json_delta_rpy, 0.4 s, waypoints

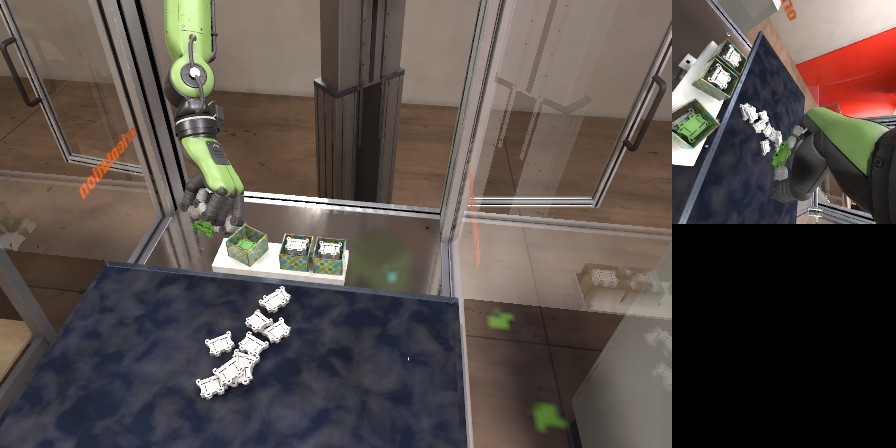R 367 -715 236, 9 -55 -83, 95 31 -10, 18, tips 17 23 107, 17 69 108, 6 44 68, -10 42 60. Camera 947 -898 758, -59 45 -67, 60 80 0

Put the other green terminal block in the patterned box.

{"arm": {"position": {"x": -30.8, "y": 45.2, "z": -55.0}, "rotation": {"roll": 4.8, "pitch": -2.0, "yaw": 1.7}, "grip": 0.16, "thumb": {"thumb_x": -0.7, "thumb_y": 1.7, "thumb_z": -1.1}, "index": {"index_x": 0.5, "index_y": -3.5, "index_z": -1.3}, "middle": {"middle_x": 0.0, "middle_y": 0.3, "middle_z": -0.4}, "ring": {"ring_x": 0.0, "ring_y": -0.2, "ring_z": -0.3}}}
